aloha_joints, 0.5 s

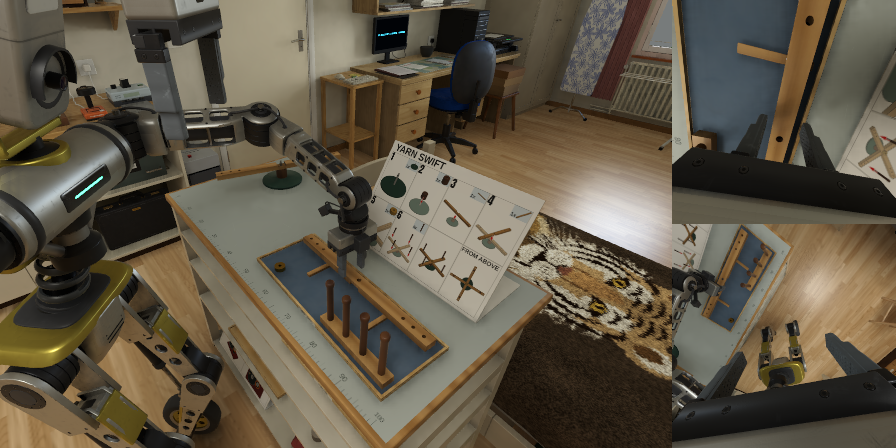R joints 150 17 -111 63 -39 115 -133, 386 -115 530, 0 0 -100, 0 -100 0, 110. L joints 91 25 -112 65 -80 71 -11, 555 176 52, 0 0 -100, 76 65 0, 46. Torso joints 422. Base. Camera 574 -520 661, -7 82 -57, 100 8 0
[1.585, 0.430, -1.955, 1.129, -1.390, 1.239, -0.193, 0.42, 2.610, 0.298, -1.937, 1.095, -0.673, 2.011, -2.325, 1.00, 0.422, 0.000, 0.000, 0.000]

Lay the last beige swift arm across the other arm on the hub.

[1.537, 0.409, -1.960, 1.083, -1.403, 1.204, -0.210, 0.42, 2.610, 0.298, -1.937, 1.096, -0.673, 2.011, -2.325, 1.00, 0.422, 0.000, 0.000, 0.001]
